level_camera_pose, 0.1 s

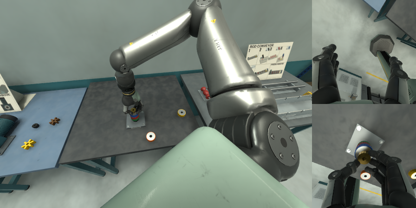R -126 487 355, 0 100 0, 74 0 67, 20, tips 0 -18 144, 23 19 147, 0 20 146, -23 8 143. L -528 248 -103, 0 100 0, 81 0 59, 126, tips 0 76 145, 23 -74 147, 0 -74 147, -23 -74 147. Base. Head -36 50. Camera 602, 0 77 64, 100 0 0
R469622339500600500574500567020t500500500i500500500m500500500r500500500 L368562224500600500581500559126t500500500i500500500m500500500r500500500 B500500500 E500500

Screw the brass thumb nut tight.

R468622339500600500597500526005t500517492i500488496m500487496r500499500
